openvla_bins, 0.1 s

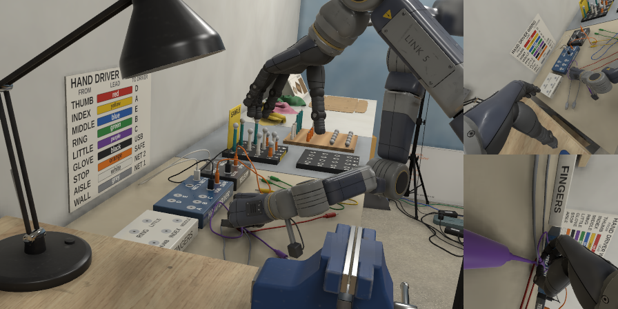R 20 169 1186, -14 33 93, -99 -2 -14, 0, tips 17 35 106, 18 57 108, 7 43 66, -9 40 59, -21 40 54. L 94 -58 797, -11 96 26, 70 26 -67, 96, tips 15 12 123, 21 -106 124, 4 -106 125, -13 -107 122, -28 -104 102. Base. Camera 500, 6 -96 -28

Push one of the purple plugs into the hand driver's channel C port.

128 118 126 123 128 127 0 128 128 128 128 128 128 128 128 128 128 128 128 128 128 128 128 128 128 128 128 128 255 128 128 128 128 128 128 128 128 128 128 128 128 128 128 128 128 128 128
